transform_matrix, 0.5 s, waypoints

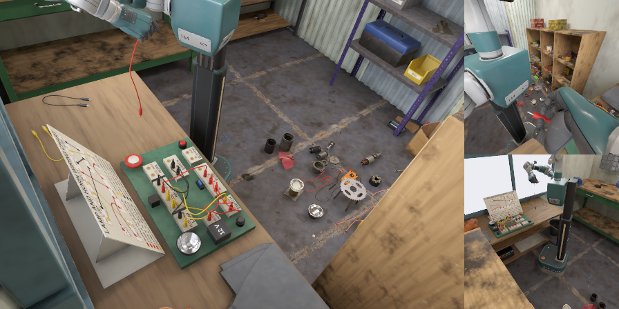R 287 -62 1212, -59 -16 -79, -27 96 0, 0, tips 19 35 106, 20 56 108, 7 45 63, -10 43 56, -22 42 50. Base. Camera 1112 546 1791, -64 -19 -74, -43 89 14
matrix: -0.759 -0.271 -0.592 0.287 -0.216 0.962 -0.164 -0.062 0.614 0.003 -0.789 1.212; gripper: 0.000; thumb: 0.019 0.035 0.106; index: 0.020 0.056 0.108; middle: 0.007 0.045 0.063; ring: -0.010 0.043 0.056; little: -0.022 0.042 0.050
base: 0.000 0.000 0.000

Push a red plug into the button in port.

matrix: -0.768 -0.271 -0.580 0.295 -0.218 0.963 -0.161 -0.054 0.602 0.003 -0.798 1.156; gripper: 0.001; thumb: 0.020 0.043 0.102; index: 0.020 0.049 0.104; middle: 0.007 0.044 0.063; ring: -0.010 0.042 0.056
